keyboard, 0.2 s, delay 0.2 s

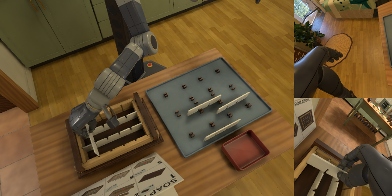R -241 626 240, -8 100 -3, -91 -9 -40, 0, tips 14 39 124, 23 53 125, 6 54 125, -11 42 56, -22 42 51. L 393 493 788, 0 100 0, -83 0 55, 96, tips 15 12 123, 21 -106 124, 4 -106 125, -13 -107 122, -28 -104 102. Base. Camera 759, -4 86 51, 100 5 0

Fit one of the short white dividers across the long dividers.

R> f1 i1 e1 j1
